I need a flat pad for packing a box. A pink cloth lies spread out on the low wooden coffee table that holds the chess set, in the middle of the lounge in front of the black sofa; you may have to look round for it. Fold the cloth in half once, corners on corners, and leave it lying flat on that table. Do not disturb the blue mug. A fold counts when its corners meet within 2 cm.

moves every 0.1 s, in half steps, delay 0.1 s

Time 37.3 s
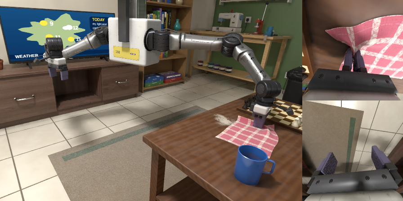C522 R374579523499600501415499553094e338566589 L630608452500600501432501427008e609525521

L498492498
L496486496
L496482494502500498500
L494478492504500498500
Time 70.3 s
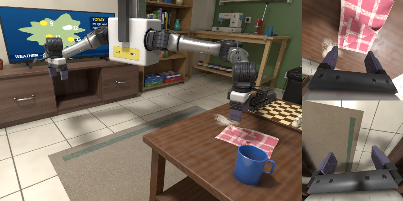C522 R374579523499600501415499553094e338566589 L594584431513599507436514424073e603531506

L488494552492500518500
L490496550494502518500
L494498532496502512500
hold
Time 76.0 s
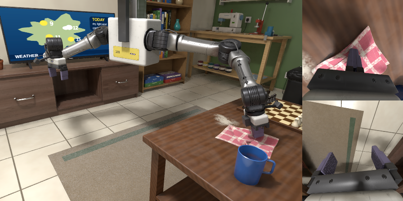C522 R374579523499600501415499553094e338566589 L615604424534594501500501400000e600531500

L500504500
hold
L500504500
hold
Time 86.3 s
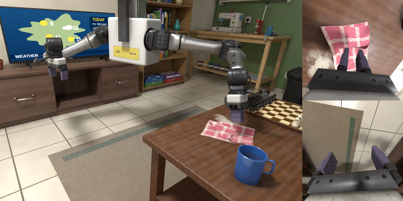C522 R374579523499600501415499553094e338566589 L595592431507595471429485431022e609532523

L490498490494534510500e500516504
L492498490496532508503
L490498490496532510500
L490500492496534510503
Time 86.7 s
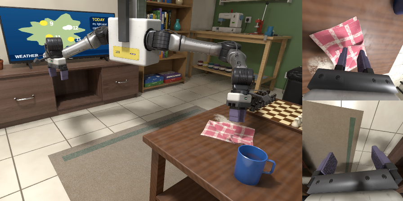C522 R374579523499600501415499553094e338566589 L593591429493594467415477452029e609534524

L490500492496534510500
L490500494498536510504
L490500494498536512500
L488500492498538512503
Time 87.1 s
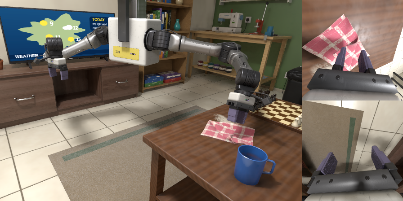C522 R374579523499600501415499553094e338566589 L591591428478592469408470475036e609535522

L488502492500538512500
L488502494500538512503
L490502494500536512500e490506472
L490502496502536512503e488506468
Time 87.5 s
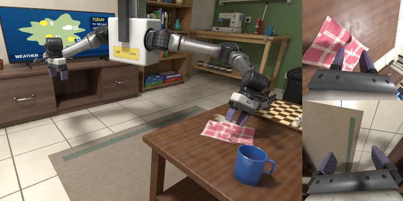C522 R374579523499600501415499553094e338566589 L588592426462590477408461500042e607536517

L492502496502534512500
L492502494502532512500
L494502494502530512500
L494500496504530510504
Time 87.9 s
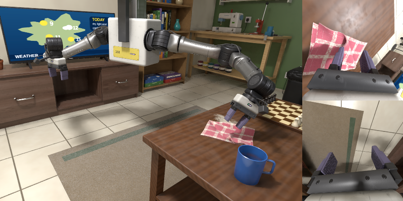C522 R374579523499600501415499553094e338566589 L586592425450586489415453522045e604536510

L494500498504526510500
L496502498504524510500
L498504498504520508500
L498504498504516508500
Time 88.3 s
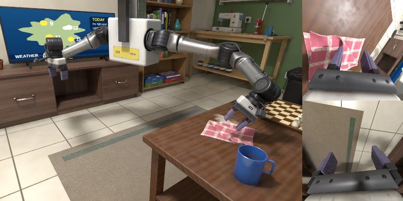C522 R374579523499600501415499553094e338566589 L585592424442582502425446537049e601534502

L500504498504512508500
L502506498502510508500
L502506498502508506500
L502508498504508506500
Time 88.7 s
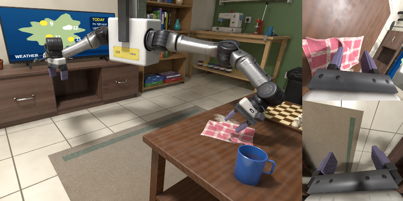C522 R374579523499600501415499553094e338566589 L585593424438578510432441543049e597531495

L504512498504508506500
L504514496502506506500
Re500498500 L504514496502506506500e474506470
L506514496502504504500
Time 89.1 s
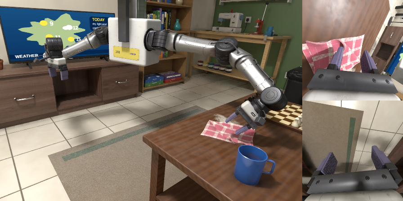C522 R374579523499600501415499553094e338566589 L586596423435575515437437545049e591529488

L506516496502504504500
L504516496502504504500
L504512498
hold
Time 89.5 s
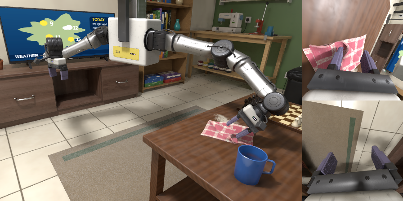C522 R374579523499600501415499553094e338566589 L587599422434572518441434546049e586532482

hold
hold
hold
L498500498494500504500
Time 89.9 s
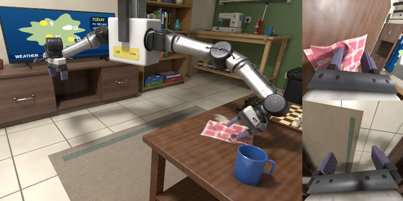C522 R374579523499600501415499553094e338566589 L587599422433572519441434546049e585533481

L496502498488500508500
L496504500486500508500
L496502500486500506500
L496500500488498506500
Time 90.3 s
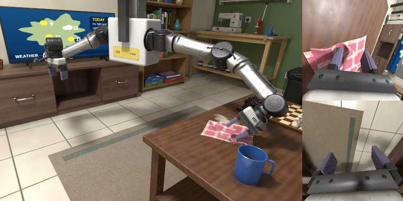C522 R373579523499600501415499553094e338566589 L587600422430570514444434550049e587534483

L494500500490500506500
L496502500492500504500
L494502500494500502500
L496502502496500502500
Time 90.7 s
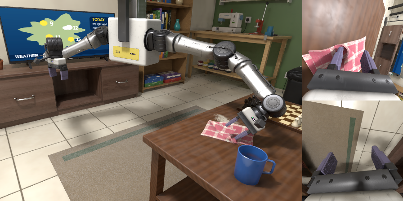C522 R374579523499600501415499553094e338566589 L586600422428569509446436555049e590533486

L496500504496500502500
L496500504
L496500502498500502500
L494500502
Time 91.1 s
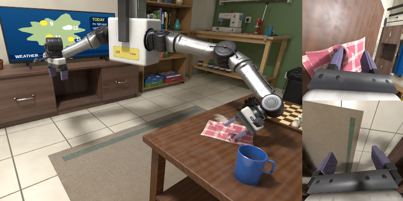C522 R374579523499600501415499553094e338566589 L585600423427568507447437557049e591533488

L494500504
L494500504
L496500504502500502500
L496500502
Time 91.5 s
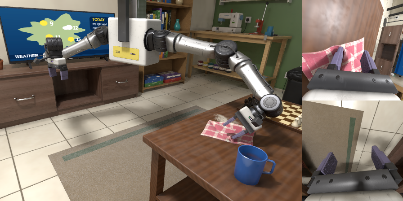C522 R374579523499600501415499553094e338566589 L583600423426567506447437557049e592532489

L498500502502502502500
L498500504502502500500
L498500504504500500500
L498500504
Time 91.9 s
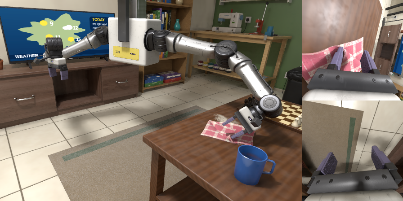C522 R374579523499600501415499553094e338566589 L583600424426567508448436557049e592532489

hold
hold
hold
L500500502504502500500
L502498504508502500500
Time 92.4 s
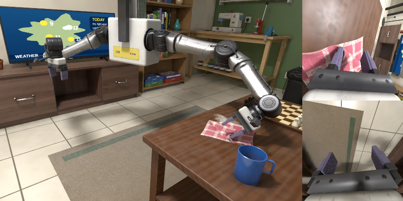C522 R374579523499600501415499553094e338566589 L583600425426566509448435556049e592532489

L502498506510502500500
L502500506510502500500
L500500506510502500500
L500500506510502500500
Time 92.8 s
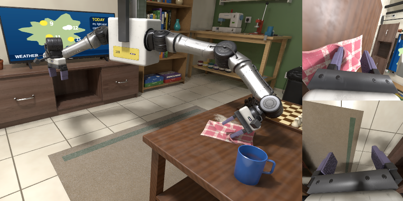C522 R374579523499600501415499553094e338566589 L583600426426566514449432552049e591533488

L502500506510502500500
L502500506510500500500
L500500506510500500500
L500500506510502500500
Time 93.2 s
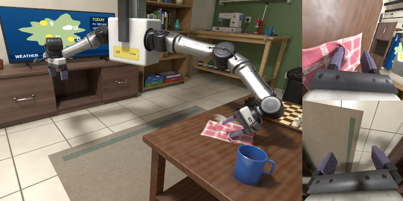C522 R374579523499600501415499553094e338566589 L583600427426565519449428547049e589534486

L500500506508502500500
L500500506508500500500
L502500508508500500500
L502500508508502500500
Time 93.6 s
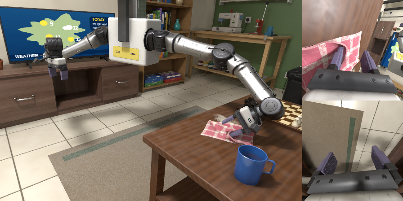C522 R373579523499600501415499553094e338566589 L583600428426563524450425543049e588535485

L500500506508502500500
L498500506508500500500
hold
hold
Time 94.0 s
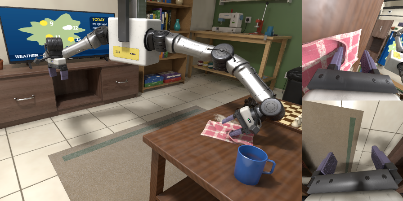C522 R374579523499600501415499553094e338566589 L584600429427562528450423539049e588536484

hold
L500500504502500500500
L500500506506502502500
L500500508506502502500
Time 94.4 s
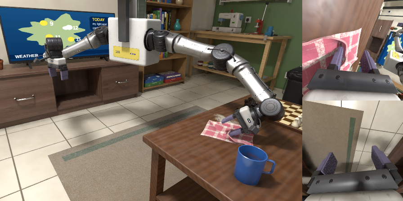C522 R374579523499600501415499553094e338566589 L584600430426561529450422537049e588536484

L498502506506500502500
L500500508506500502500
L500500508506500502500
L502500508504500502500
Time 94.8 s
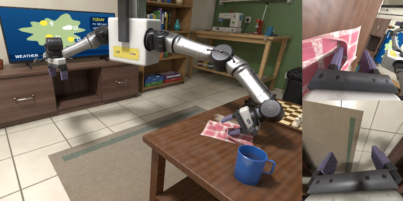C522 R374579523499600501415499553094e338566589 L583600432426559532451420534049e587537484

L500500506504500502500
L500500506504500500500
L500500508504500500500
L502500508504500502500
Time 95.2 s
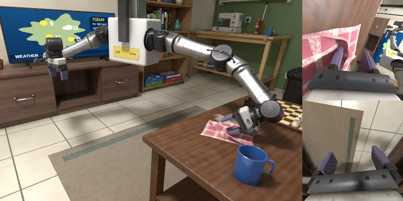C522 R374579523499600501415499553094e338566589 L583600433425557534452418532049e587537484

L500500508
L500500508504500502500
L500500508
L500500506502502502500
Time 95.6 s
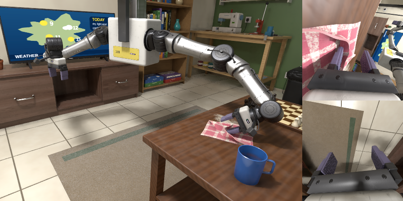C522 R374579523499600501415499553094e338566589 L584600435424555535453417529049e588537485

L500500506502502502500
hold
hold
hold
L500502502498500494500
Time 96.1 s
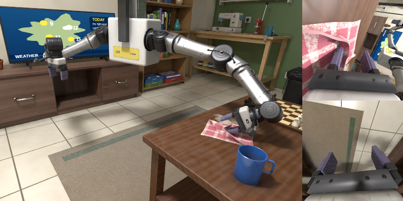C522 R374579523499600501415499553094e338566589 L584600436424554536454416529049e588537485

L500504504496498486497
L502504504494498484497
L504504504494500484500
L502504504494500484500
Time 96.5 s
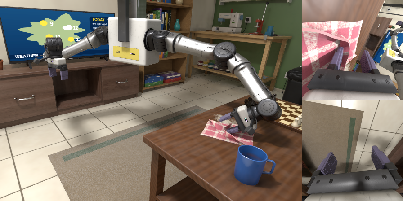C522 R374579523499600501415499553094e338566589 L584601436428561534448421531049e591534488

L500504504494500484500
L502504504494498482500
L504504504494498482497
L504504504494500484500
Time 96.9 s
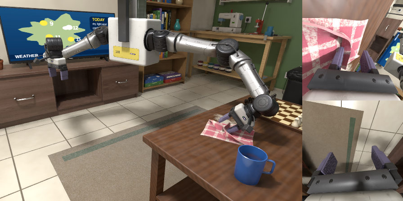C522 R373579523499600501415499553094e338566589 L584602437436570531438429534046e595530492

L502506506494500484500
L502506506494500484500
L502504504494500484496
L502504504494500484500
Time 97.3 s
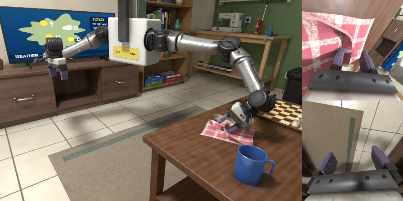C522 R374579523499600501415499553094e338566589 L585603438445579528430438537043e598527497

L504504506494500486500
L504504506494500486500
L504504506494500486500
L502502504496500490500
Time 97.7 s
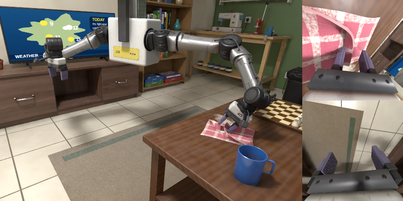C522 R374579523499600501415499553094e338566589 L585603439454585524424448539039e600525500

L500500500498500496500
hold
hold
L498502500496500492500
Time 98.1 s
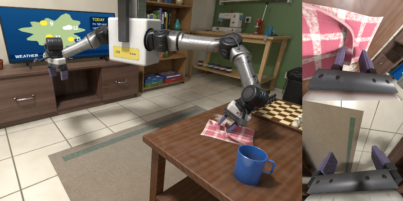C522 R374579523499600501415499553094e338566589 L585604440458588522422452540039e601525502

L498504502490500482500
L498506502488500478500
L500504500490500482500
L500502498494500490500
